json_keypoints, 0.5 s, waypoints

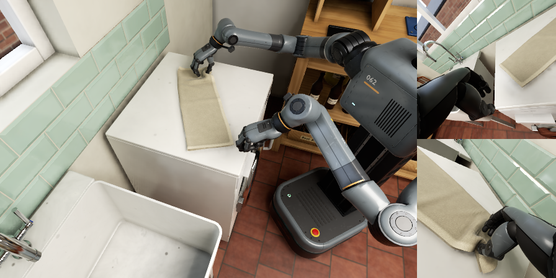R 452 -627 37, 7 0 -100, 99 -14 6, 29, tips 17 24 123, 26 69 124, 6 70 124, -13 40 67. L 503 -111 120, 8 -3 -100, -94 34 -8, 26, tips 17 -26 123, 26 -69 124, 6 -69 124, -13 -40 66. Camera 832 294 825, -24 -56 -80, -91 42 -2
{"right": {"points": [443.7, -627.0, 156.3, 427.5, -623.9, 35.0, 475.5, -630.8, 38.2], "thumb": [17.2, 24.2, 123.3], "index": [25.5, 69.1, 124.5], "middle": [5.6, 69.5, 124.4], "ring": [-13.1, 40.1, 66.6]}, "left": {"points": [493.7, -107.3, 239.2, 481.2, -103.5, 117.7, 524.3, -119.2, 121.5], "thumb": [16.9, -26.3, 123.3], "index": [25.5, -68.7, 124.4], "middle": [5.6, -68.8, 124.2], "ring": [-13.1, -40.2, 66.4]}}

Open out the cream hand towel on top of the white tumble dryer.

{"right": {"points": [463.3, -628.9, 196.9, 445.2, -622.5, 76.0, 492.1, -635.2, 78.1], "thumb": [17.2, 24.4, 123.3], "index": [25.3, 69.6, 124.5], "middle": [5.6, 69.3, 124.4], "ring": [-13.2, 40.0, 66.6]}, "left": {"points": [546.2, -247.9, 197.9, 530.4, -242.2, 76.8, 574.2, -258.1, 79.3], "thumb": [16.9, -26.1, 123.5], "index": [25.6, -68.8, 124.7], "middle": [5.6, -68.8, 124.4], "ring": [-13.1, -40.2, 67.4]}}
